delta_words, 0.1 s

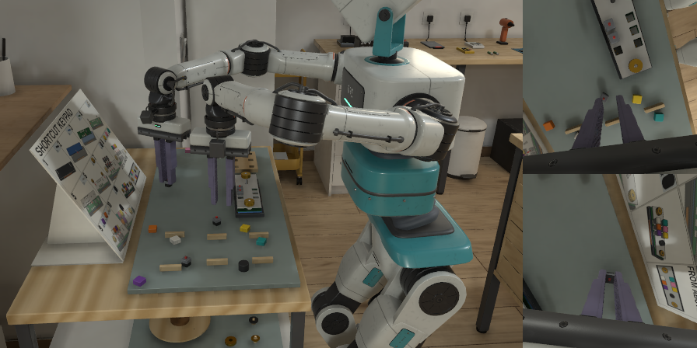R -238 596 1255, 0 100 0, -91 0 41, 15. L -85 572 1095, 0 100 1, 99 0 -14, 24. Base. Camera 653, 0 42 91, 100 -1 0

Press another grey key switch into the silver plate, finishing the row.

R right 38 up 11 near 16 ccw 6 close 6 L left 21 down 4 near 58 cw 7 B500500500
